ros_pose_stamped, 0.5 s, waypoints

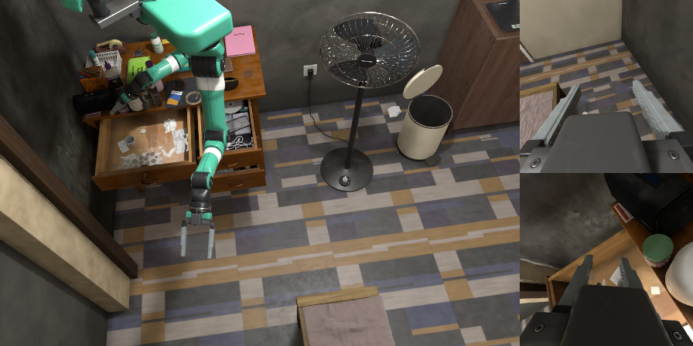R 251 -307 857, 60 -43 -68, -80 -41 -44, 41. L 386 554 972, 64 60 -48, 69 -73 0, 80. Base. Camera 489 1157 2308, -29 -44 -85, -76 64 -7
right_pose: {position: {x: 0.2506, y: -0.3069, z: 0.8566}, orientation: {x: -0.738, y: 0.542, z: -0.402, w: 0.006}}
right_gripper: {position: 0.0410}
left_pose: {position: {x: 0.3862, y: 0.5544, z: 0.9719}, orientation: {x: -0.800, y: -0.317, z: -0.472, w: 0.188}}
left_gripper: {position: 0.0800}
base: {forward: 0.0000, left: 0.0000, turn_left: 0.000}

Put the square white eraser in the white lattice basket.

right_pose: {position: {x: 0.2031, y: -0.2687, z: 0.7260}, orientation: {x: -0.778, y: 0.551, z: -0.299, w: -0.033}}
right_gripper: {position: 0.0441}
left_pose: {position: {x: 0.3860, y: 0.5543, z: 0.9718}, orientation: {x: -0.800, y: -0.317, z: -0.473, w: 0.188}}
base: {forward: 0.0000, left: 0.0002, turn_left: 0.000}
